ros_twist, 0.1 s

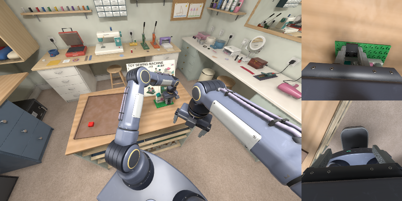R 307 28 263, 0 0 -100, 0 -100 0, 110. L 589 239 28, 0 0 -100, -79 61 0, 30. Base. Camera 36 45 691, 54 38 -75, 57 -82 0

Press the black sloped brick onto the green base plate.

right_twist: {linear: {x: 0.000, y: 0.000, z: 0.000}, angular: {x: 0.00, y: 0.00, z: 0.00}}
right_gripper: {position: 0.110}
left_twist: {linear: {x: 0.001, y: 0.000, z: -0.014}, angular: {x: 0.00, y: 0.00, z: 0.00}}
left_gripper: {position: 0.000}
cmd_vel: {linear: {x: 0.000, y: 0.000}, angular: {z: 0.00}}
